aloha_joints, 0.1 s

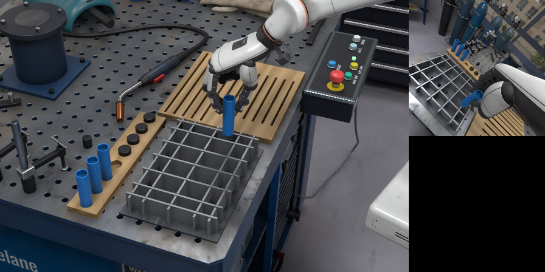R joints -16 0 118 11 31 -36, 570 207 177, 1 0 -100, 86 51 1, 19, tips 21 47 177, 34 88 178, 8 86 177, -15 61 80, -31 59 72. Torso joints 542. Base. Camera -189 1246 1129, 49 -60 -63, -78 -63 0
[-0.287, -0.006, 2.055, 0.193, 0.545, -0.633, 0.14, 0.021, 0.047, 0.177, 0.034, 0.088, 0.178, 0.008, 0.086, 0.177, -0.015, 0.061, 0.080, -0.031, 0.059, 0.072, 0.542, 0.000, 0.000, 0.000]

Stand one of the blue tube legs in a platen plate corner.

[-0.247, -0.069, 2.123, 0.217, 0.572, -0.702, 0.03, 0.024, 0.067, 0.170, 0.031, 0.075, 0.175, 0.008, 0.079, 0.174, -0.015, 0.061, 0.080, -0.030, 0.059, 0.073, 0.542, 0.000, 0.000, 0.000]
